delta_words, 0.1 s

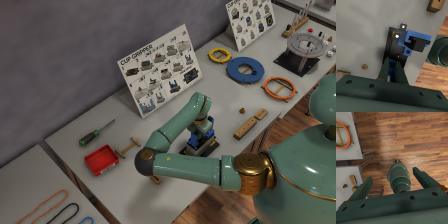R 756 952 880, 0 100 -1, 82 0 -57, 110. L 113 1070 780, 1 100 7, 72 4 -70, 17. Base. Camera 1184, 0 76 65, 100 0 0

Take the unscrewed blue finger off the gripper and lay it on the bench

L right 0 tipnear 1 close 17 B500500500
